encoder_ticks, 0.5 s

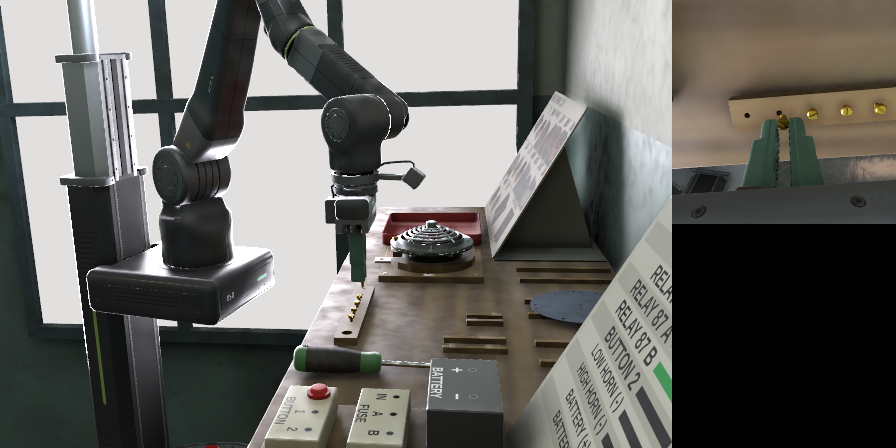R joints 22 39 84 0 57 -35, 506 -250 48, 0 0 -100, 23 -97 0, 8. Torso joints 424. Base. Camera 893 -1253 378, -38 90 -23, 93 38 -4
2297,2490,3005,2047,2695,1647,8,424,0,0,2048

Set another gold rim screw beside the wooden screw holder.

2295,2490,3008,2048,2692,1648,0,424,0,0,2048
